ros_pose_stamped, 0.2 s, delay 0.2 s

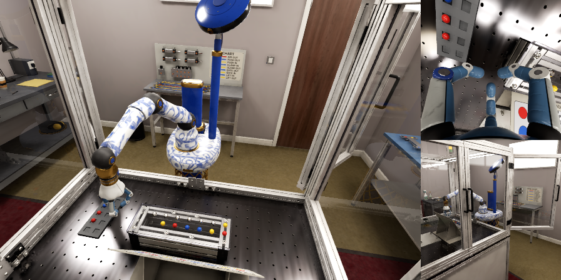R 617 -180 980, 0 0 -100, 24 97 0, 27, tips 0 -22 133, 19 11 133, -19 11 133. Base. Camera 1169 209 1682, -85 -5 -52, -9 100 5
pose: {position: {x: 0.6168, y: -0.1803, z: 0.9802}, orientation: {x: 0.120, y: 0.993, z: 0.000, w: 0.000}}
gripper: {position: 0.0275}
thumb: {thumb_x: 0.0000, thumb_y: -0.0218, thumb_z: 0.1329}
index: {index_x: 0.0185, index_y: 0.0109, index_z: 0.1326}
middle: {middle_x: -0.0189, middle_y: 0.0111, middle_z: 0.1329}
base: {forward: 0.0000, left: 0.0000, turn_left: 0.000}

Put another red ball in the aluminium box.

pose: {position: {x: 0.6058, y: -0.2843, z: 0.9635}, orientation: {x: 0.120, y: 0.993, z: -0.002, w: 0.001}}
gripper: {position: 0.0279}
thumb: {thumb_x: 0.0000, thumb_y: -0.0217, thumb_z: 0.1329}
index: {index_x: 0.0180, index_y: 0.0110, index_z: 0.1325}
middle: {middle_x: -0.0188, middle_y: 0.0111, middle_z: 0.1330}
base: {forward: 0.0001, left: -0.0001, turn_left: 0.000}
